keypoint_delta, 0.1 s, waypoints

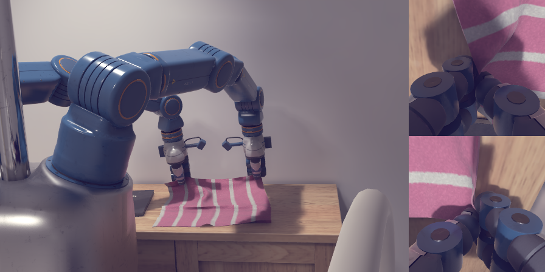R 128 432 1625, 7 99 14, 5 -14 99, 0, tips 0 -4 116, 17 8 119, -17 7 119. L -90 433 1612, 12 98 15, -4 15 -99, 0, tips 0 5 116, 17 -9 120, -18 -7 119. Camera 496, -1 19 98, 100 5 0

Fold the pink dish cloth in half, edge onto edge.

R502515502508500509508495517t500510493i498492496m502494497 L501515501509498512509496511t500489493i499509496m503506497
